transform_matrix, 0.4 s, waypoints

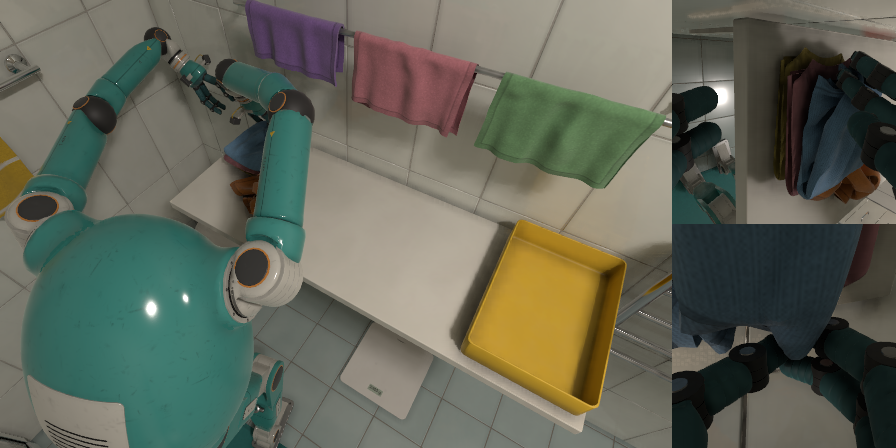R 663 16 933, 39 -13 -91, 42 91 6, 0, tips 0 -5 142, 12 7 145, -12 4 144. L 683 161 971, -3 -69 -73, -22 -70 68, 75, tips 0 47 146, 12 -46 147, -12 -46 147. Base. Camera -203 -448 1667, 58 17 -79, 26 -97 -2
right matrix: -0.818 0.419 0.394 0.663 0.404 0.906 -0.125 0.016 -0.410 0.057 -0.910 0.933; gripper: 0.000; thumb: 0.000 -0.005 0.142; index: 0.012 0.007 0.145; middle: -0.012 0.004 0.144
left matrix: 0.976 -0.218 -0.025 0.683 -0.175 -0.704 -0.688 0.161 0.132 0.676 -0.725 0.971; gripper: 0.075; thumb: 0.000 0.047 0.146; index: 0.012 -0.046 0.147; middle: -0.012 -0.046 0.147
base: 0.000 0.000 0.000

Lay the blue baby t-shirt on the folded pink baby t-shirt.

right matrix: -0.815 0.419 0.400 0.662 0.410 0.905 -0.111 0.015 -0.409 0.074 -0.910 0.937; thumb: 0.000 0.003 0.140; index: 0.012 -0.001 0.143; middle: -0.012 -0.001 0.142
left gripper: 0.076; middle: -0.012 -0.045 0.147
